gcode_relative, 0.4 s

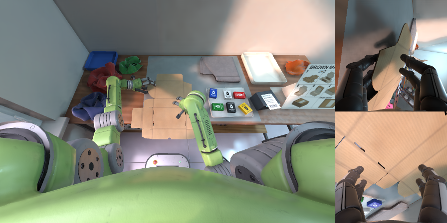R 437 -104 85, 37 4 -93, 60 76 27, 123, tips 18 -70 147, 18 70 147, -18 69 147, -18 -70 147. L 627 113 63, 30 -83 -47, 16 -44 88, 40, tips 18 28 147, 18 -28 146, -18 -28 147, -18 28 147. Base. Head 0 64. Camera 95 1 738, 44 0 -90, 0 -100 0

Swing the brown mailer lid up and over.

T1 G91 G1 X-4.1 Y29.2 Z-7.4 A-8.2 B-6.6 C10.7 S124.0
T1 M100 (ring) 0.0 0.9 -0.1
T2 G91 G1 X0.0 Y0.0 Z0.0 A0.0 B0.0 C0.0 S39.7
